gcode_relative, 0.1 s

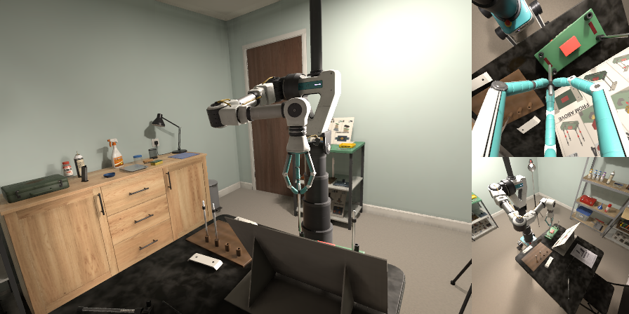R 399 96 980, 0 -1 -100, 87 49 -1, 9, tips 0 -10 199, 9 6 199, -10 6 198. Camera 1170 476 1307, -74 -64 -22, -64 76 -8

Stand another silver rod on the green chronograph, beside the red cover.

G91 G1 X-9.4 Y20.6 Z-2.8 A0.0 B0.0 C0.0 S0.0
